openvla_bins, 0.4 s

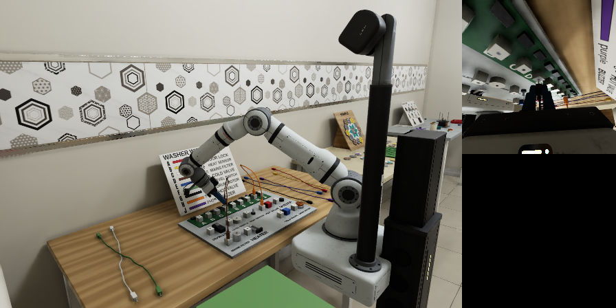R -37 209 1323, 65 69 31, -21 -23 95, 12. Base. Camera 1415, -3 -97 -25

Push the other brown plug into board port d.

129 135 129 128 128 128 0 128 128 128
